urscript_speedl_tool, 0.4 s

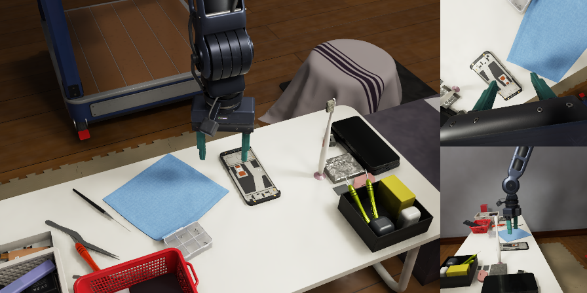R 3 641 688, 0 100 0, -100 0 6, 69. Camera 716, 0 67 74, 100 1 0

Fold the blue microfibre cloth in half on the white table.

speedl(in_tool([0.121, 0.046, 0.005, 0.00, 0.00, 0.70]), a=5)
rq_move(205)
